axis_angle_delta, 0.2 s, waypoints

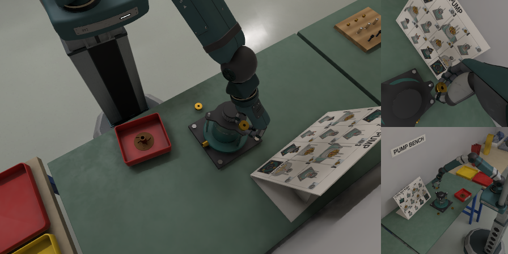R 633 258 211, -23 -10 -97, 89 38 -25, 23, tips 15 29 124, 24 66 125, 6 66 125. Base. Camera 841 -34 837, -39 22 -89, 48 88 0

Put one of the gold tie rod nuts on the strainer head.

position: 0.6 1.7 -1.3; rotation: -0.18 0.79 0.59 1.5; gripper: 0.8; thumb: 0.1 1.4 -0.4; index: -0.1 -0.6 -0.1; middle: 0.0 -0.7 -0.2
base: 0.0 0.0 0.0
